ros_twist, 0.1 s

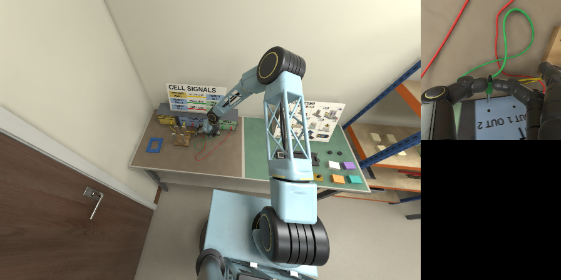R 665 347 57, 8 19 -98, -4 98 19, 5, tips 0 -17 157, 30 95 176, 0 11 159, -30 95 176. Camera 9 216 1008, 54 9 -84, 17 -98 0

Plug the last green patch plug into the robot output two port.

twist: {linear: {x: 0.094, y: 0.003, z: -0.031}, angular: {x: 0.03, y: 0.02, z: 0.27}}
gripper: {position: 0.000}
thumb: {thumb_x: 0.000, thumb_y: 0.000, thumb_z: 0.000}
index: {index_x: 0.000, index_y: 0.000, index_z: 0.000}
middle: {middle_x: 0.000, middle_y: 0.000, middle_z: 0.000}
ring: {ring_x: 0.000, ring_y: 0.000, ring_z: 0.000}
